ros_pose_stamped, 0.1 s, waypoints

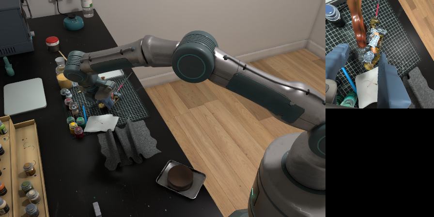R 756 -43 38, -7 -42 -90, -100 7 4, 72. Camera 244 672 760, 28 -70 -66, -93 -38 0
pose: {position: {x: 0.7557, y: -0.0427, z: 0.0380}, orientation: {x: 0.668, y: -0.711, z: 0.132, w: 0.174}}
gripper: {position: 0.0718}

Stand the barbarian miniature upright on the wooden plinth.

pose: {position: {x: 0.7558, y: -0.0431, z: 0.0356}, orientation: {x: 0.669, y: -0.711, z: 0.131, w: 0.171}}
